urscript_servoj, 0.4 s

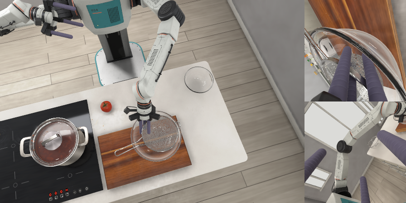R joints 143 95 87 142 125 42 -10, 378 -140 1316, 47 88 -7, 87 -48 -9, 116. L joints 117 14 57 64 92 57 -71, 864 41 1026, 57 -15 -81, -79 17 -59, 28. Torso joints 656. Camera 1069 21 2042, -32 9 -94, 27 96 0
servoj([2.4969, 1.6636, 1.5105, 2.4738, 2.1838, 0.7297, -0.1814]) # right
rq_move(0) # right
servoj([2.0472, 0.2444, 0.9967, 1.1106, 1.6001, 0.9977, -1.2363]) # left
rq_move(194) # left
set_torso([0.656])

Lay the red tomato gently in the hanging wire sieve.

servoj([2.0935, 0.2292, 1.0164, 1.0940, 1.6171, 1.0623, -1.2709]) # left
